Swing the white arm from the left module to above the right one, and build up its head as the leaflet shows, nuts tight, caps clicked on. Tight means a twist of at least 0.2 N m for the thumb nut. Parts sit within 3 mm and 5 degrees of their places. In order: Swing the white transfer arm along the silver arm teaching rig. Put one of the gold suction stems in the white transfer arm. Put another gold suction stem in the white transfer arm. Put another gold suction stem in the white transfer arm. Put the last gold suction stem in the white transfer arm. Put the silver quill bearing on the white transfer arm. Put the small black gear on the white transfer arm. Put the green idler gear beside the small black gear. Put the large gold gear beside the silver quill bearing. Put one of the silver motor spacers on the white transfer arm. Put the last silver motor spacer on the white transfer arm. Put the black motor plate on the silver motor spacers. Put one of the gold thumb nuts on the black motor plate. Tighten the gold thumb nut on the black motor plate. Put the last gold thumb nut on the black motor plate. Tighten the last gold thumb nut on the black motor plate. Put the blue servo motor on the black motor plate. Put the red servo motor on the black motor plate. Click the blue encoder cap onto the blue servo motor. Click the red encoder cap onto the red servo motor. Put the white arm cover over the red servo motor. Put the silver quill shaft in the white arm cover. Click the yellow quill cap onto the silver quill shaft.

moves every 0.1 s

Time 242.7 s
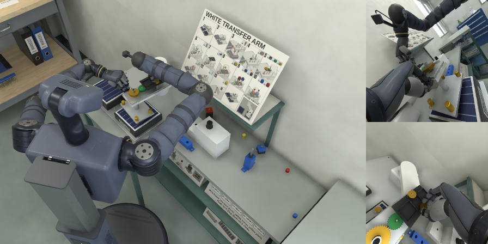C551 R464777537499600500566500575013t516533624i524560625m506561625r490540566l479539559e514733467 L425795534556580478426560529000t511461624i522456623m506450625r490459561l478460555e330778497

R500507498499559499500t499500500e452480526
R500506498499552499500m501501503e453467518
R500501499500512499500e482461499 Li501495502
R500498499500468500500
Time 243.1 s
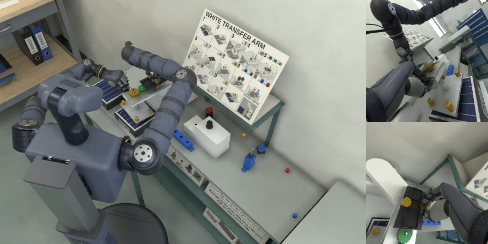C551 R463776537501600499590500543012t515533624i524560625m506560626r490540566l479539559e499720473 L424795534556580478426561529000t511461624i522455623m506450625r490459561l478460555e330778497

R502498499500446501500 L503499498
R503499500501442501500m500502501
R502500500501441501500m500503500
R501500500501442500500e539511471
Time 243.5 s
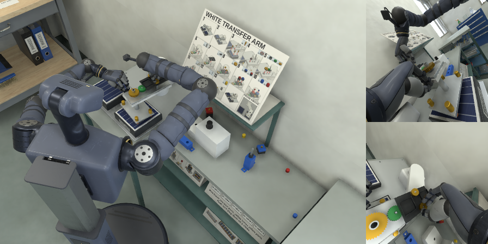C551 R463776537500600499527501596013t515533624i524560625m506561626r490540566l479539559e517721462 L425795534556580478426560529000t511461624i522456623m506450625r490459561l478460555e330778497

R501499499501446500500
R501499499501451501500m500501500
R502500500501455501500m500499499
R502500500501457501500
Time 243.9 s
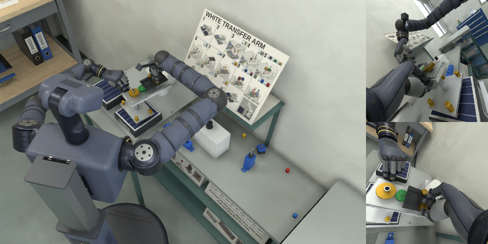C551 R463776537501600499458501591013t515533624i524560625m507562626r490540566l479539559e526727455 L425795534556580478426560529000t511461624i522456623m506450625r490459561l478460555e330778496

R501499500501458501500m500499499
R501502500501457501500
R501506500500455500500
R500508500500462500500
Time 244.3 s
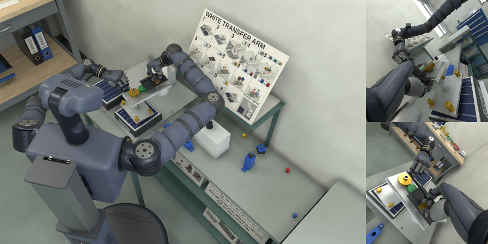C551 R464777537500600500412500548012t515533624i524560625m506559624r490540566l479539559e525736458 L425795534556580478426560529000t511461624i522456623m506450625r490459561l478460555e330778497

R500506499500495500500e498497502
R500505498500530499500e510466485
R501506498500543499500m500503502e510457481
R502506498500542500500t502501500e503464487
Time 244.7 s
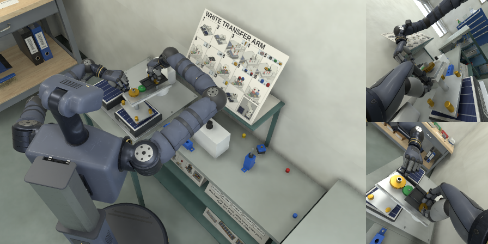C551 R463777537500600500436500577012t513533624i524560625m506560624r490540566l479539559e526726455 L425795534556580478426560529000t511461624i522456623m506450625r490459561l478460555e330778497

R502506498500541500500m500503502e497471493
R502506498500540500500m500503503
R501506498500540500500t503500500m500503503
R501506498499542500500m500503503
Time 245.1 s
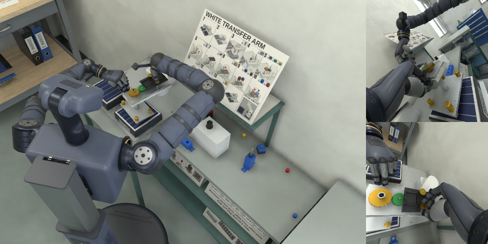C551 R463777537500600501489499599012t516533624i524560625m506560625r490540566l479539559e523716454 L425795534556580478426560529000t511461624i522456623m506450625r490459561l478460555e330778497

R502507498499548500500
R502507498499554500500t499499500m500503502
R501507498499558499500
R501507499499559499500t499500500e453495530
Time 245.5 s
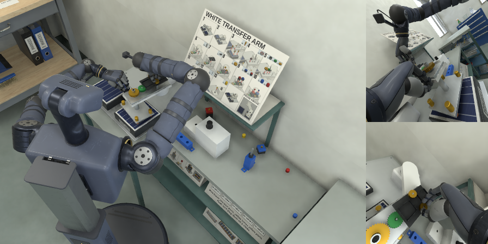C551 R463777537500600500563500578013t515533624i524560625m506561625r490540566l479539559e510711463 L425795534556580478426560529000t511461624i522456623m506450625r490459561l478460555e330778497

R501506499500559499500m500503503e451500529 Li502495502
R501506498500558499500e454508526
R501506498500540500500e469509517
R500506498500517500500
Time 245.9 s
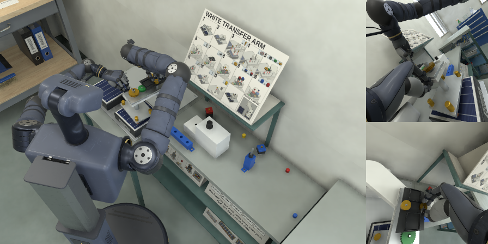C551 R464777537500600500598500521013t515533624i524560625m506561625r490540566l479539559e493712473 L425795534556580478426560529000t511461624i522456623m506450625r490459561l478460555e330778497

hold
hold
hold
R501502500500476500500
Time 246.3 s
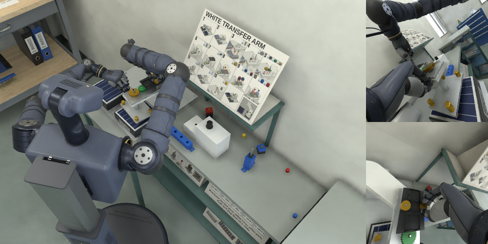C551 R463777537500600500597500524013t515533624i524560625m506560625r490540566l479539559e492712474 L425795534556580478426560529000t511461624i522456623m506450625r490459561l478460555e330778497

R501498500500452500500e537490480
R502498500500442501500
R502499499500441501500e549501471
R501500499501441501500m501502501
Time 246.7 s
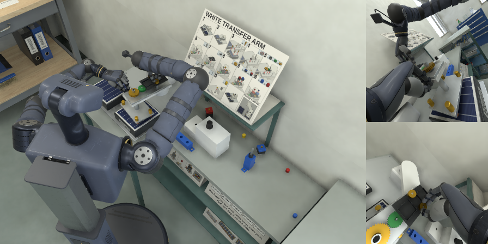C551 R463776537500600498547501588013t515533624i524560625m506562627r490540566l479539559e509710464 L425795534556580478426560529000t511461624i522456623m506450625r490459561l478460555e330778496

R501500499501442501500m501502500e542514472
R501500499501447501500
R501500499502454501500
R501500500502457501500m500501500
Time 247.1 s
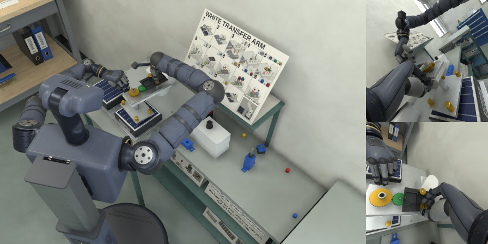C551 R463776537500600499475501597014t515533624i524560625m507563627r490540566l479539559e523717455 L425795534556580478426560529000t511461624i522456623m506450625r490459561l478460555e330778497

R501499500501458500500m500499499
R501499500501459500500
R501501500501458500500m499498499e502540509
R501505500500455500500e493555518
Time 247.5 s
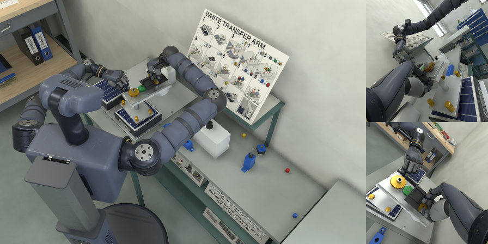C551 R463776537501600500424501564013t515533624i524560625m506562626r490540566l479539559e526729456 L425795534556580478426560529000t511461624i522456623m506450625r490459561l478460555e330778497

R501509499500457501500e484554521 Le501499501
R500507499500487501500e494531507 Le500500500
R501506498500523499500m501501501
R501506498500541499500m501502502
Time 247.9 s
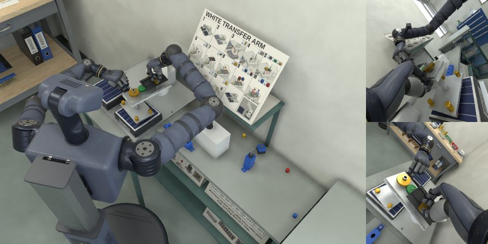C551 R463777537500600501422500563012t514533624i524560625m506560624r490540566l479539559e525743459 L425795534556580478426560529000t511461624i522456623m506450625r490459561l478460555e330778497

R501506498499545500500
R501506498499545500500m500501502e505484494
R501506498500545499500m500501502e499481500
R502506498500546499500e492483507
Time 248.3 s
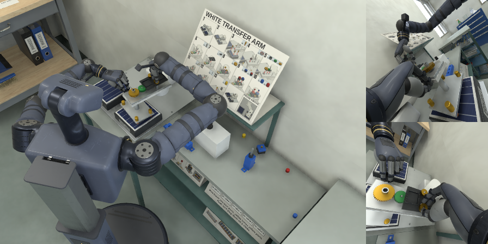C551 R463777537500600501476499597013t515533624i524560625m507561625r490540566l479539559e527736456 L425795534556580478426560529000t511461624i522456623m506450625r490459561l478460555e330778497

R502507498499549499500e484487515
R501507498499553500500e476489522
R500507498499557500500e467491528
R501507498499559499500e458494532 Li501496502
